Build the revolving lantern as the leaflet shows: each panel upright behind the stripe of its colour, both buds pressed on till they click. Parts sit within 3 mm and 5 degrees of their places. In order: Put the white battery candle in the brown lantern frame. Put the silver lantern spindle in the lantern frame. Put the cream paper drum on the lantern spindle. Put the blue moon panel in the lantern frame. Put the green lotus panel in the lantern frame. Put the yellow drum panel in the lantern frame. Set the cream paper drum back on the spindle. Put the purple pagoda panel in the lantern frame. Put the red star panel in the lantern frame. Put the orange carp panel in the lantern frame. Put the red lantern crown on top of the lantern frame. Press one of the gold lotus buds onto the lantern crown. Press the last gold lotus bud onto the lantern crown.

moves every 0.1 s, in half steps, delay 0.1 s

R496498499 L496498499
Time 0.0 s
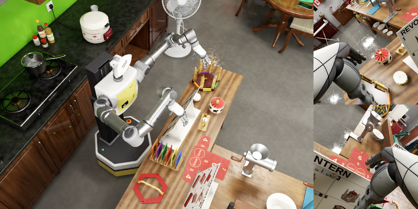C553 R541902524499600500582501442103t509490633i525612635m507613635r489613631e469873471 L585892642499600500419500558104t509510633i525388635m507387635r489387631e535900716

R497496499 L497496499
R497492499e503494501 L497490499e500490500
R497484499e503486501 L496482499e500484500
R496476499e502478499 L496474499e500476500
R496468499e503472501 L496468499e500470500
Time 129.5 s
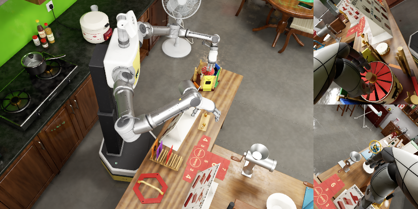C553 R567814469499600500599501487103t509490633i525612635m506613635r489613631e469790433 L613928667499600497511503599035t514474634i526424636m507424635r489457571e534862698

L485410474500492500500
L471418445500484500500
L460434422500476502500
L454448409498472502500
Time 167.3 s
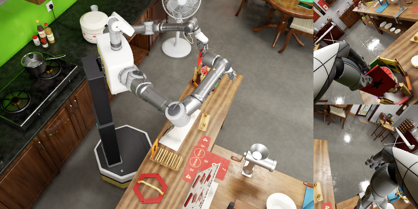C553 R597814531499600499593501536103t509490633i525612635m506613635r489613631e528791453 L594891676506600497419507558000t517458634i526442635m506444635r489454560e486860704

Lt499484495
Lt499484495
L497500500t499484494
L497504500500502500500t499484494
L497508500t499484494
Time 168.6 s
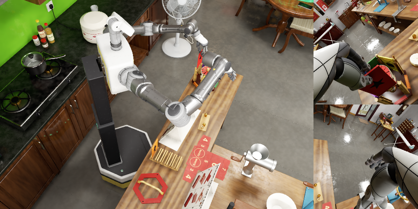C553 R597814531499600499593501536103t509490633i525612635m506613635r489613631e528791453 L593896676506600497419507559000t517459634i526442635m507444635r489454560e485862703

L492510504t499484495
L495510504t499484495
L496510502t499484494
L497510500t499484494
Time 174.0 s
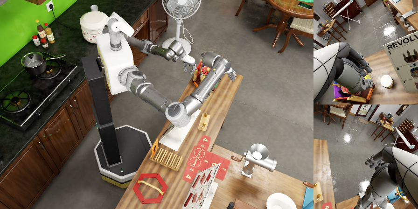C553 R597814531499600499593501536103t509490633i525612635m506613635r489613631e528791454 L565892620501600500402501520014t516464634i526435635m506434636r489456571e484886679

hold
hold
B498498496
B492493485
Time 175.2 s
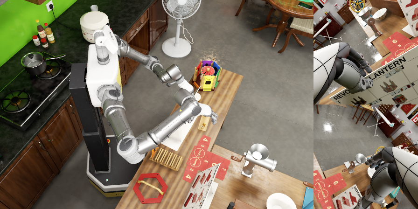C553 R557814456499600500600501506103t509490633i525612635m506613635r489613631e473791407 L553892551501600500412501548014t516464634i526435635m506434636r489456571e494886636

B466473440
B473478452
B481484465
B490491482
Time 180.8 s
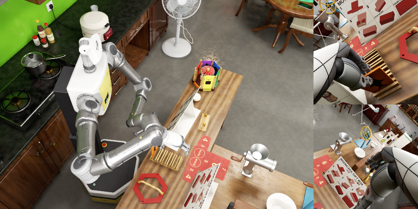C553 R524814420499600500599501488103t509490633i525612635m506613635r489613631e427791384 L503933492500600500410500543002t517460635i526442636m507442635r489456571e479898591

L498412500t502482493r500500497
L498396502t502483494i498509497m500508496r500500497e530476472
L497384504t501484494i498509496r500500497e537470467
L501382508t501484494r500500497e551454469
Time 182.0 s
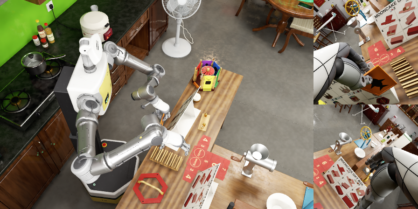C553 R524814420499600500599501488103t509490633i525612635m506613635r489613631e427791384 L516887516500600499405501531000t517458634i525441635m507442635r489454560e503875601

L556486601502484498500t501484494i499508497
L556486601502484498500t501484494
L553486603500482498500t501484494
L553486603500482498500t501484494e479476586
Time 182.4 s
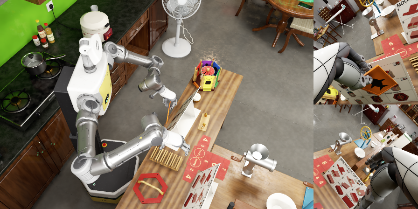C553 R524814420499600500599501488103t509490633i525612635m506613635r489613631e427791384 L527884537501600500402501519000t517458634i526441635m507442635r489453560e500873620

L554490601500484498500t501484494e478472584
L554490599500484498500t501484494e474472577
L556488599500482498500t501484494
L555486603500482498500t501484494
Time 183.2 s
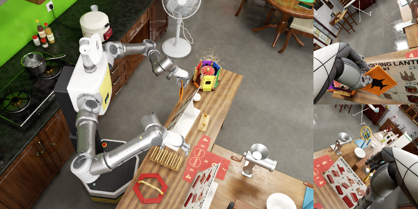C553 R524814420499600500599501488103t509490633i525612635m506613635r489613631e427791384 L550880579502600500400502495000t517458634i526442635m507442635r489453560e488863651

L555488603500484498500t501484494
L555488603500484498500t501484494
L555486603500482498500t501484494
L555486603500482498500t501484494
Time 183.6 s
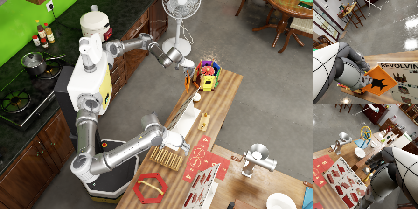C553 R524813420499600500599501488103t509490633i525612635m506613635r489613631e427791384 L562877601502600500401502483000t517458634i526442635m508442635r489453560e482856661

L555486603501484496500t501484494
L556486601501484496500t501484494e497490510
L554484599501482496500t501484494
L554484599500482498500t501484494
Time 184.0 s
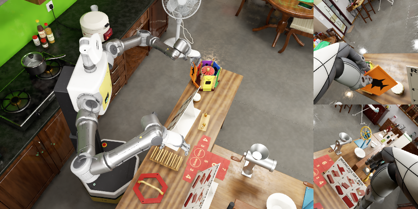C553 R524814420499600500599501488103t509490633i525612635m506613635r489613631e427791384 L574875622503600500404503471000t517458634i526442635m508442635r489453560e480852665

L552484597502484498500t501484494
L548486596503484496500t501484494
L546490596503482496500t501484494
L543506589501484496500t501484494
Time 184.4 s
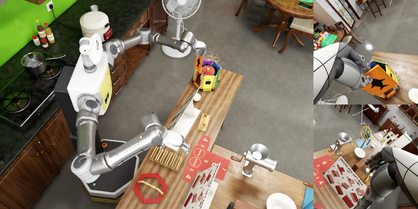C553 R524813421499600500599501488103t509490633i525612635m506613635r489613631e427791384 L585872642503600501408504460000t517458634i526442635m508442635r489453560e481848666

L539530575500486498500t501484494
L527548550t502484494
L513552522502496498500t502484494
L501540504t502484494
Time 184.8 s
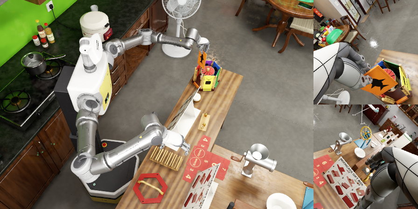C553 R524813421499600499599501488103t509490633i525612635m506613635r489613631e427791384 L593879656503600501412503453000t517458634i526442635m508442635r489453560e483848664

L497520495t502484494
Lt502484494
Lt502484494
Lt502484494
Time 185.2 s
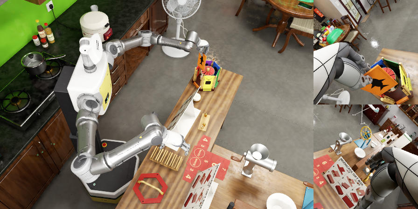C553 R524813421499600500599501488103t509490633i525612635m506613635r489613631e427791384 L593883656504600502412504452000t517458634i526442635m508442635r489453560e483851664

Lt502484494
Lt502484494
L498498498t502484494
Lt502484494
Lt502484494
Lt502484494
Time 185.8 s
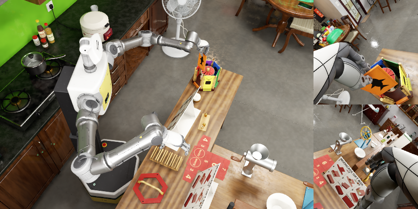C553 R524813421499600500599501488103t509490633i525612635m506613635r489613631e427791384 L593883656504600502412504453000t517458634i526442635m508442635r489453560e483851663

Lt502484494
L498500500t502484494
L498510498504500499500t502484494e505500495
L501520496506502499500t502484494
L500524498
L498522500502500500500
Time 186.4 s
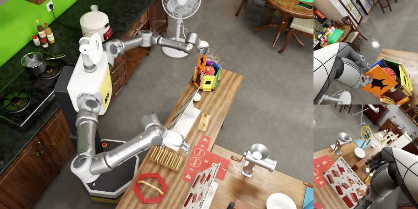C553 R524813421499600500599501488103t509490633i525612635m506613635r489613631e427791384 L594885655505600504412506453000t517458634i526442635m508442635r489453560e483851663

L498512502
hold
hold
hold
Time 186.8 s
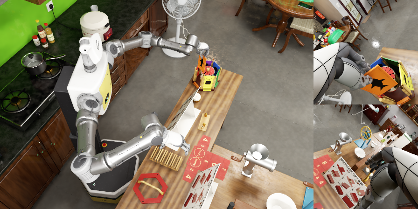C553 R524813421499600500599501488103t509490633i525612635m506613635r489613631e427791384 L594888656504600505412506453000t517458634i526442635m508442635r489453560e483853662

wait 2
L500502500
L500506502
L500508502
L498510502
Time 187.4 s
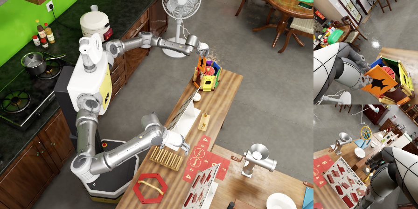C553 R524813421499600500599501488103t509490633i525612635m506613635r489613631e427791384 L594889656504600505412506453000t517458634i526442635m508442635r489453560e483853662

L496510501
L496510501
L496510501
L496510501
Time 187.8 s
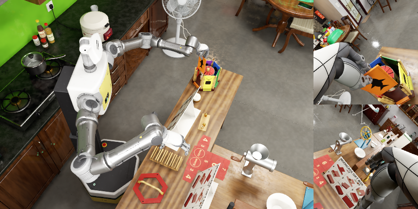C553 R524813421499600500599501488103t509490633i525612635m506613635r489613631e427791384 L594892656504600505412506453000t517458634i526442635m508442635r489453560e483854662

L498510502
L498510502
L496510499
L496510499t502484494i498507497m498509495
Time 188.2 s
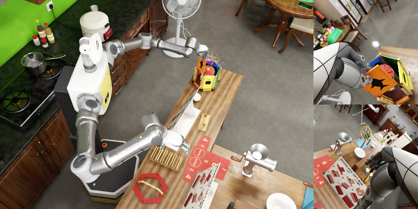C553 R524813421499600500599501488103t509490633i525612635m506613635r489613631e427791384 L594894656504600505412506453000t517458634i526442635m508442635r489453560e482855661

L496510499
L496508499
L494508497
L494510497
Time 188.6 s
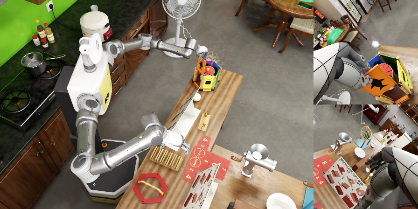C553 R524813421499600500599501488103t509490633i525612635m506613635r489613631e427791384 L594897656504600505412506453000t517458634i526441635m506443635r489453560e482857661

L494510497
L494510499
L494510499
L496510499
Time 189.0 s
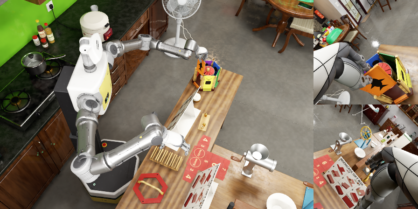C553 R524813421499600500599501488103t509490633i525612635m506613635r489613631e427791384 L593899656504600505412506453000t517458634i526441635m506443635r489453560e481858661

L498510500t502484494m500508496
L498510500t502484494
L496510499t502484494
L496506499t501484494
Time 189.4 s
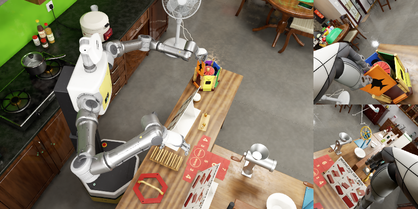C553 R524813421499600500599501488103t509490633i525612635m506613635r489613631e427791384 L593902655504600505412506453000t517458634i526441635m506442635r489453560e481859660

Lt501484494
Lt501484494
Lt501484494
Lt501484494
L500520500500502500500t501484494
L500550500498506502500t501484494
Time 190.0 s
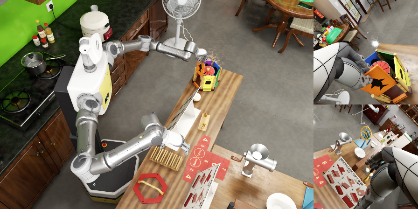C553 R524813421499600500599501488103t509490633i525612635m506613635r489613631e427791384 L593902655504600505412506453000t517458634i525441635m506442635r489453560e481860660

L500578500t501484494
L500592500498504500500t501484494e504534476
L500594502t501484494e504534472
L497584504t501484494e504532472
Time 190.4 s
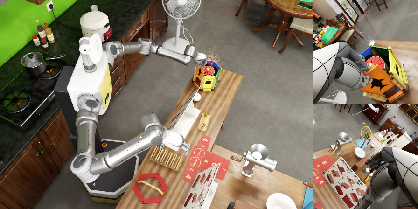C553 R524813421499600500599501488103t509490633i525612635m506613635r489613631e427791384 L594917655503600503410504456000t517458634i526441635m506442635r489453560e481865657

L496564501t501484494
L494548499t501484494
L494528497t501484494
Lt500484494
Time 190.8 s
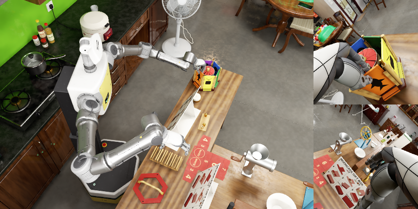C553 R524813421499600500599501488103t509490633i525612635m506613635r489613631e427791384 L593932655503600503410504456000t517458634i526441635m506442635r489453560e480870653

Lt500484494
Lt500484494
Lt500486495m500507497
Lt500494498i499503499m500503499
Lt500501500i500499500m499500500
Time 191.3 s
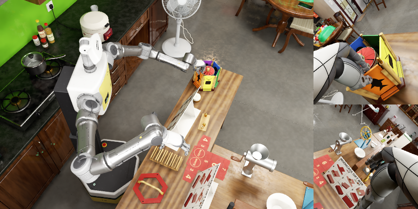C553 R524813420499600500599501488103t509490633i525612635m506613635r489613631e427791384 L593932655504600503410505456000t517458634i525441635m506442635r489453560e480871652

Lm500499500
Li500499500
Lt500500499i500499500m500499500
Lt500501500i500498500m500498500
Lt499505500i500495500m500494500r500501502
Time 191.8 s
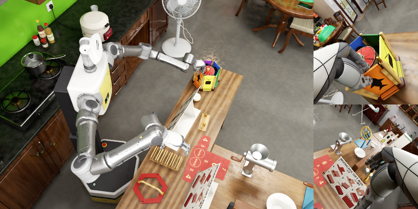C553 R524813421499600500599501488103t509490633i525612635m506613635r489613631e427791384 L593933655504600503410505456004t517460634i526439635m506441635r489453560e480871652

Lr500502505
Lr500501506
Lr500501506
L498484500r500501505
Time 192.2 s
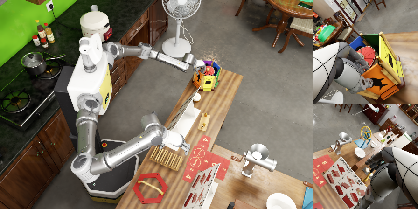C553 R524813421499600500599501488103t509490633i525612635m506613635r489613631e427791384 L593933655504600503410505456013t516464634i526434635m506435635r489455565e480871652

L498462500r500502504
L494438499
L490422497500502502500
L480414485499508504500r500500501
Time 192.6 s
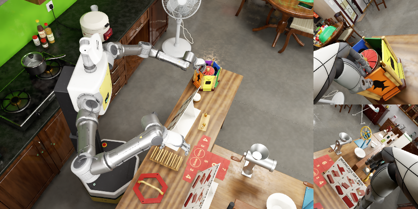C553 R524813421499600500599501488103t509490633i525612635m506613635r489613631e427791384 L593926655504600503410505456014t516464634i526434635m506435635r489457570e480869655

L466412469499514506500
L450422454501520508500e482460540
L440438443500526512500e480460539
L434448438498528512500
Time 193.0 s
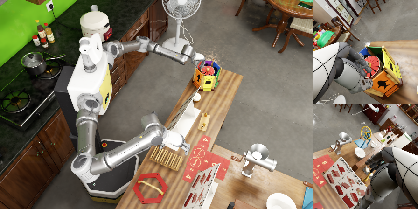C553 R524813421499600500599501488103t509490633i525612635m506613635r489613631e427791384 L587909649501600504407503464014t516464634i526434635m506435635r489457571e476862663

L433452435498528514500
L433454435498528514500
L435454434498528514500
L439458436498528512500
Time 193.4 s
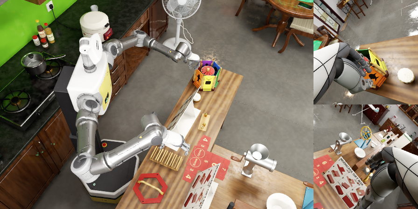C553 R524813421499600500599501488103t509490633i525612635m506613635r489613631e427791384 L573899636494600504402495483014t516464634i526434635m506435635r489457571e471855670

L444460443498524512500
L459474462499516510500
L480486483
hold
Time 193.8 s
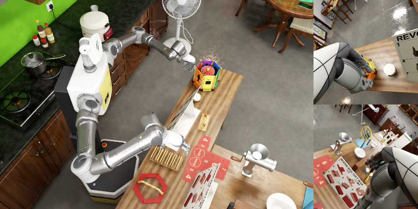C553 R524813420499600500599501488103t509490633i525612635m506613635r489613631e427791384 L562892625488599505401488499014t516464634i526434635m506435635r489457571e470851672

hold
hold
hold
B500500499
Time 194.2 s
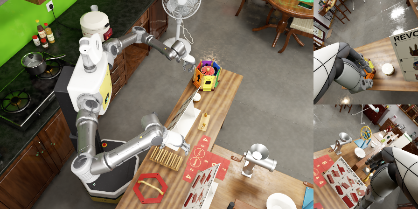C553 R524813421499600500599501488103t509490633i525612635m506613635r489613631e427791384 L562892624487599505401487500014t516464634i526434635m506435635r489457571e470850672

B500500494
B500500487
B500500478
B499500469
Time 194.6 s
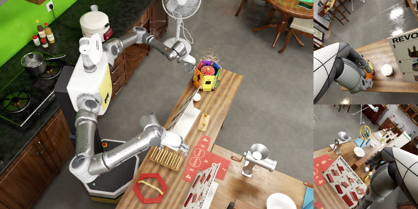C553 R522813419499600499599501486103t509490633i525612635m506613635r489613631e424791384 L564892621487599505401487502014t516464634i526434635m506435635r489457571e472850671

B499500460
B500500453
B500500446
B499500439
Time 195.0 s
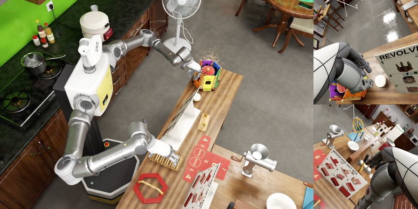C553 R508813406499600500597501476103t509490633i525612635m506613635r489613631e407791382 L571892603488599506402487513014t516464634i526434635m506435635r489457571e486850662

B499500433
B500500427
B500500422
B499499419
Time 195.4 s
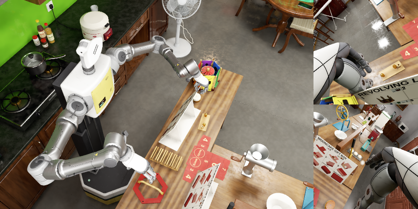C553 R481813387499600500591501458103t509490633i525612635m506613635r489613631e377791383 L581892569489599509406487531014t516464634i526434635m506435635r489457571e508850643

B499499417
B499500415
B499500413
B499500413
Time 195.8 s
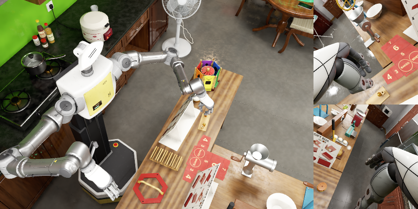C553 R442814371499600500578501437103t509490633i525612635m506613635r489613631e341791392 L583892524492599511416487553014t516464634i526434635m506435635r489457571e530850614

B499500415
B499500417
B499500419
B500500423
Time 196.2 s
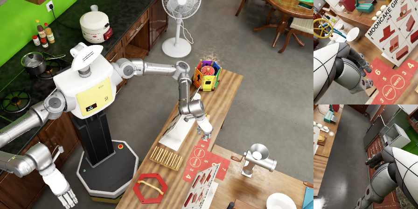C553 R400813366499600500560501420103t509490633i525612635m506613635r489613631e307791411 L573892479495599513431487572014t516464634i526434635m506435635r489457571e545850579

B500500427
B499500433
B499500438
B500500445
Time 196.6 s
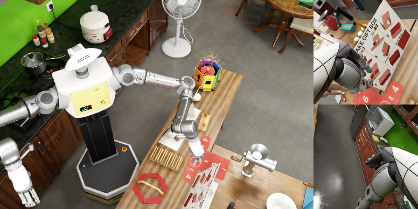C553 R363814369499600500542501409103t509490633i525612635m506613635r489613631e282791433 L557892443498599514448487585014t516464634i526434635m506435635r489457571e550850547

B500500452
B499500461
B499500468
B500500477
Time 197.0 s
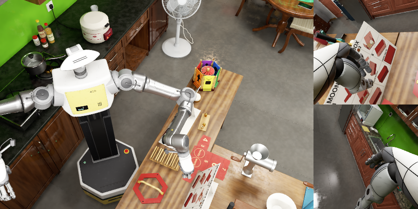C553 R340814376499600501528501404103t509490633i525612635m506613635r489613631e268791450 L542892421500599514461487591014t516464634i526434635m506435635r489457571e550850525

B500500486
hold
hold
hold
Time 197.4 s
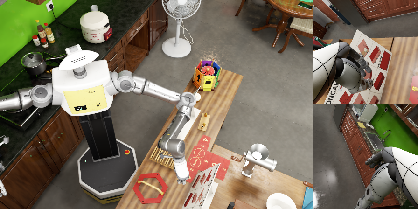C553 R332814379499600501524501403103t509490633i525612635m506613635r489613631e264791457 L536892415500599514465487593014t516464634i526434635m506435635r489457571e549850518

hold
hold
L495502504t500501500m501499500
L479520509502506501500t499504500i500496500m501496500
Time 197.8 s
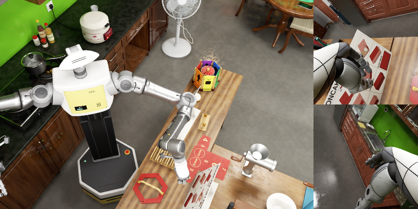C553 R332813379499600501524501403103t509490633i525612635m506613635r489613631e264791456 L536892415500599514465487593014t516464634i526434635m506435635r489457571e549850518

L457544515505514503500t499507500i500493500m500492500
L442564522507520504500t498510500i500490500m500490500
L433572526507524504500
L428576526508524502500
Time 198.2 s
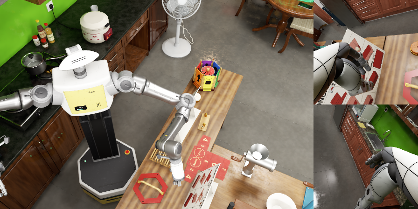C553 R332813379499600501524501403103t509490633i525612635m506613635r489613631e264791456 L529900418500599517473484595028t515471634i526427635m507427635r489457571e548854519

L425576527508524502500
L424576526507524504500
L425576527507524504500
L428578531509524505500
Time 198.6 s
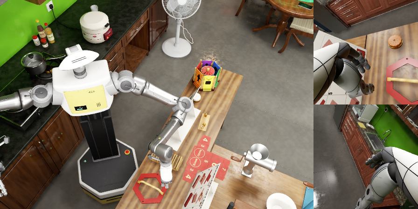C553 R332813379499600501524501403103t509490633i525612635m506613635r489613631e264791456 L514916423502597522490478597036t514476634i526423635m507423635r489457571e544863519

L430578534509524505500
L437578531507522504500
L441580527505518503500
L461574517503512502500
